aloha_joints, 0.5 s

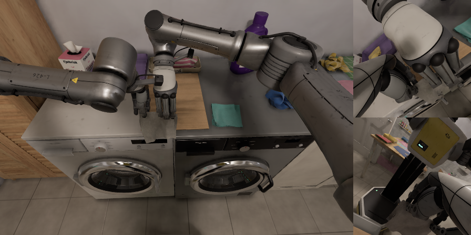R joints 84 23 -67 77 134 -108 -100, 514 23 143, -22 -1 -98, -98 0 22, 0, tips 18 46 133, 25 62 135, 6 63 135, -11 57 131. L joints 75 56 -73 138 62 -90 98, 514 109 142, -23 0 -97, -97 0 23, 0, tips 18 -47 132, 25 -62 135, 6 -62 134, -11 -57 131. Torso joints 712. Base. Head 0 49. Camera 135 1 558, 66 0 -76, 0 -100 0
[1.315, 0.985, -1.270, 2.414, 1.083, -1.563, 1.709, 0.00, 0.018, -0.047, 0.132, 0.025, -0.062, 0.135, 0.006, -0.062, 0.134, -0.011, -0.057, 0.131, 1.473, 0.396, -1.167, 1.352, 2.331, -1.890, -1.743, 0.00, 0.018, 0.046, 0.133, 0.025, 0.062, 0.135, 0.006, 0.063, 0.135, -0.011, 0.057, 0.131, 0.712, 0.000, 0.000, 0.000, 0.000, 0.851]

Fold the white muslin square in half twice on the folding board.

[1.250, 0.957, -1.311, 2.420, 1.059, -1.562, 1.738, 0.00, 0.019, -0.060, 0.127, 0.023, -0.052, 0.131, 0.006, -0.058, 0.133, -0.011, -0.057, 0.131, 1.391, 0.367, -1.180, 1.349, 2.321, -1.884, -1.762, 0.00, 0.019, 0.060, 0.127, 0.023, 0.050, 0.131, 0.006, 0.058, 0.133, -0.011, 0.057, 0.131, 0.712, 0.000, 0.000, 0.000, 0.001, 0.852]
